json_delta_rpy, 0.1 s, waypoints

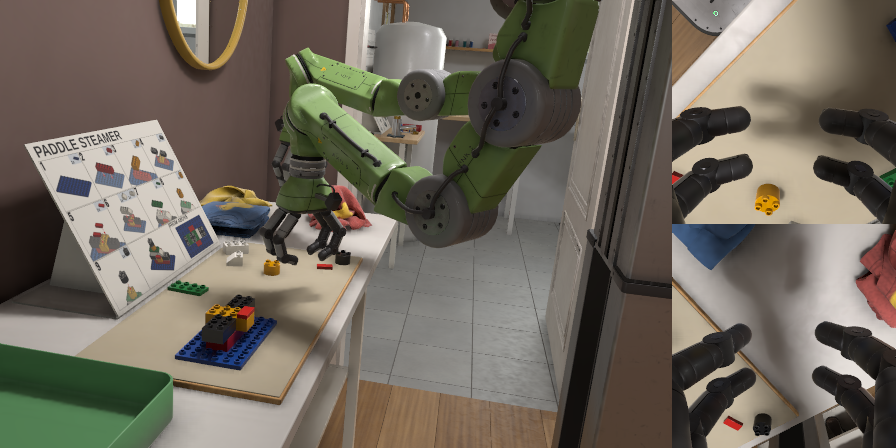R 520 -391 136, 0 0 -100, -57 -82 0, 44, tips 19 -30 146, 18 30 147, -18 29 147, -18 -30 146. L 413 -25 81, 0 1 -100, 68 73 1, 42, tips 19 29 131, 18 -29 131, -18 -29 131, -18 29 131. Base. Camera 167 985 433, 18 -95 -26, -98 -20 6

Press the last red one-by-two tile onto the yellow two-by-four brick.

{"right": {"position": {"x": 0.3, "y": 0.4, "z": -0.6}, "rotation": {"roll": 0.1, "pitch": 0.0, "yaw": 0.0}, "thumb": {"thumb_x": 0.0, "thumb_y": -0.1, "thumb_z": 0.0}, "index": {"index_x": 0.0, "index_y": -0.4, "index_z": -0.6}, "middle": {"middle_x": 0.0, "middle_y": -0.5, "middle_z": -0.6}, "ring": {"ring_x": 0.0, "ring_y": -0.3, "ring_z": -0.5}}, "left": {"position": {"x": -3.3, "y": -65.8, "z": -7.2}, "rotation": {"roll": -0.4, "pitch": -0.1, "yaw": -14.2}, "thumb": {"thumb_x": 0.0, "thumb_y": -0.3, "thumb_z": -0.3}, "index": {"index_x": 0.0, "index_y": 0.5, "index_z": -0.3}, "middle": {"middle_x": 0.0, "middle_y": -0.8, "middle_z": 0.1}, "ring": {"ring_x": 0.0, "ring_y": 0.1, "ring_z": -0.2}}, "base": {"forward": 0.1, "left": -0.3, "turn_left": 0.0}}
